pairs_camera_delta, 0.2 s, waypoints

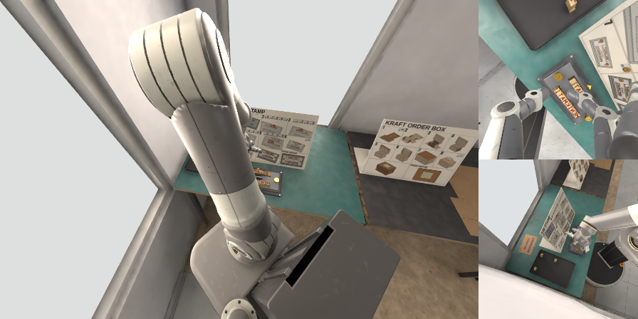R -7 9 833, -1 59 81, 75 -53 39, 33, tips 0 -29 176, 30 125 157, 0 27 178, -30 123 159. Base. Head -42 54. Camera 829, 0 -59 -81

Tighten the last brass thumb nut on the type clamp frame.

done
